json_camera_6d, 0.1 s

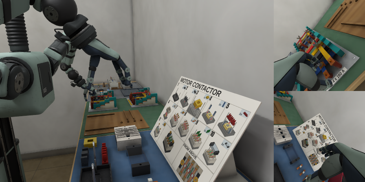R -78 -20 487, 3 97 23, 89 -13 44, 81, tips 13 -10 103, 18 89 104, 3 90 105, -11 90 102. L -314 58 1264, 4 97 23, -98 9 -19, 35, tips 13 -9 104, 13 -77 105, 5 -37 63, -9 -34 55. Base. Camera 394, -4 -97 -23
{"right": {"position": [-0.078, -0.020, 0.487], "rotation": [-0.457, -0.193, 0.868, 0.889, -0.134, 0.438], "gripper": 0.081, "thumb": [0.013, -0.010, 0.103], "index": [0.018, 0.089, 0.104], "middle": [0.003, 0.090, 0.105], "ring": [-0.011, 0.090, 0.102]}, "left": {"position": [-0.314, 0.058, 1.264], "rotation": [0.204, 0.215, -0.955, -0.978, 0.089, -0.189], "gripper": 0.035, "thumb": [0.013, -0.009, 0.104], "index": [0.013, -0.077, 0.105], "middle": [0.005, -0.037, 0.063], "ring": [-0.009, -0.034, 0.055]}, "base": [0.000, 0.000, 0.000]}

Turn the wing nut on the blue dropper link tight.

{"right": {"position": [-0.078, -0.020, 0.487], "rotation": [-0.457, -0.193, 0.868, 0.889, -0.134, 0.438], "gripper": 0.081, "thumb": [0.013, -0.010, 0.103], "index": [0.018, 0.089, 0.104], "middle": [0.003, 0.090, 0.105], "ring": [-0.011, 0.090, 0.102]}, "left": {"position": [-0.318, 0.053, 1.285], "rotation": [0.206, 0.217, -0.954, -0.978, 0.084, -0.191], "gripper": 0.031, "thumb": [0.013, -0.009, 0.104], "index": [0.013, -0.066, 0.105], "middle": [0.005, -0.037, 0.063], "ring": [-0.009, -0.034, 0.055]}, "base": [0.000, 0.000, 0.000]}
